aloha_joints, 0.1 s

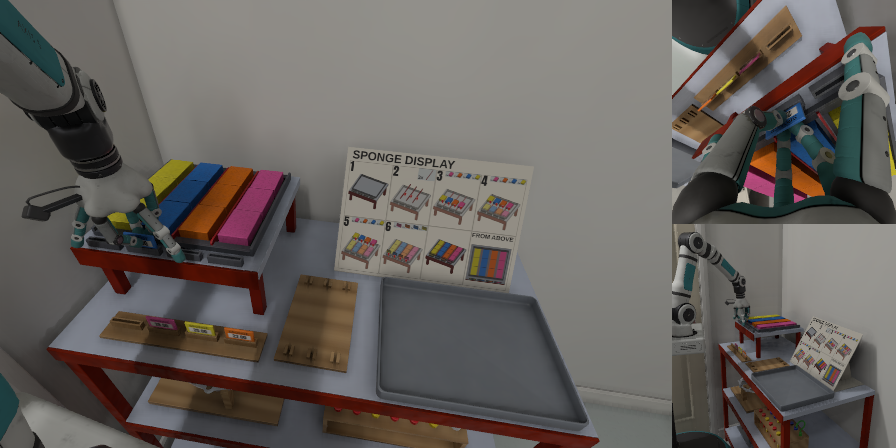R joints -40 10 117 -3 48 33, 426 293 196, 9 2 -100, 98 15 9, 2, tips 0 -8 146, 95 -31 143, 6 7 148, -6 8 148, -90 -29 145. Torso joints 653. Base. Camera 99 -156 596, 76 20 -62, 29 -96 5
[-0.696, 0.178, 2.042, -0.060, 0.839, 0.584, 0.02, 0.000, -0.008, 0.146, 0.095, -0.031, 0.143, 0.006, 0.007, 0.148, -0.006, 0.008, 0.148, -0.090, -0.029, 0.145, 0.653, 0.000, 0.000, 0.000]

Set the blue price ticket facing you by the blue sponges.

[-0.696, 0.178, 2.042, -0.060, 0.839, 0.584, 0.02, 0.000, -0.010, 0.146, 0.096, -0.031, 0.142, 0.006, 0.008, 0.148, -0.005, 0.008, 0.147, -0.090, -0.029, 0.144, 0.653, 0.000, 0.000, 0.000]
